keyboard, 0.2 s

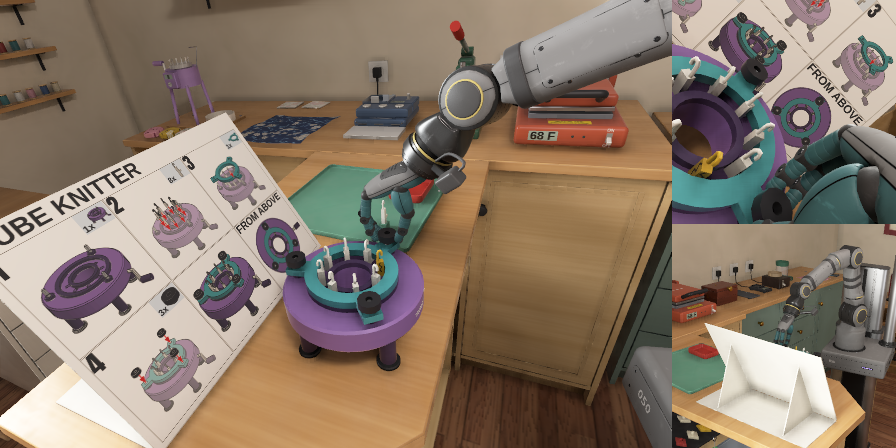R 41 303 458, 1 100 1, -90 1 43, 19, tips 13 24 104, 19 56 106, 3 55 105. Base. Camera 425, -6 52 85, 99 11 0

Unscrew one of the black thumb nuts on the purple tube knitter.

> r1 q18 x15
